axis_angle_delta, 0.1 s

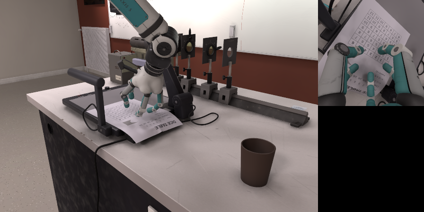R 392 -480 85, 36 38 -85, 51 -84 -16, 64, tips 0 -40 147, 37 -12 147, 23 31 146, -25 33 146, -39 -12 146. Camera -419 -603 379, 94 6 -35, 6 -100 -2

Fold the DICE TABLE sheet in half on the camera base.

position: -2.3 -2.3 0.4; rotation: 0.82 -0.57 0.00 2.1; gripper: 8.3; thumb: 0.0 -1.1 0.0; index: 1.1 -0.3 0.0; middle: 0.7 1.0 0.0; ring: -0.5 0.8 0.0; little: -0.9 -0.4 0.0
